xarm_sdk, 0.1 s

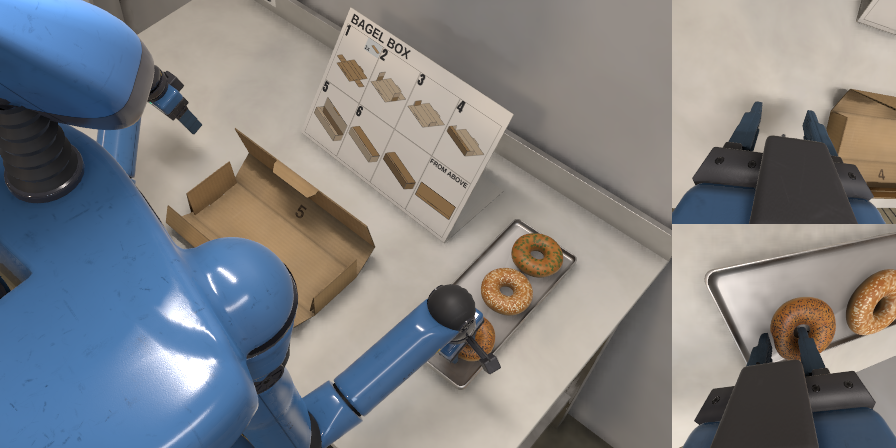R 495 -289 30, 29 0 -96, 96 -1 29, 39. L 493 438 108, 38 -7 -92, -3 -100 6, 60. Base. Camera -171 -586 1356, 44 39 -81, 67 -74 0
right.set_servo_cartesian([495.2, -288.8, 29.7, 163.4, -0.1, 89.6])
right.set_gripper_position(355)
left.set_servo_cartesian([493.1, 438.3, 107.6, 176.1, -22.2, -0.5])
left.set_gripper_position(544)
base.move(0.0, 0.0, 0.0)

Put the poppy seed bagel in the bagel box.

right.set_servo_cartesian([494.1, -289.6, 27.4, 163.8, -0.4, 89.6])
right.set_gripper_position(328)
left.set_servo_cartesian([493.4, 438.0, 107.6, 176.1, -22.1, -0.5])
base.move(0.0, -0.1, 0.0)
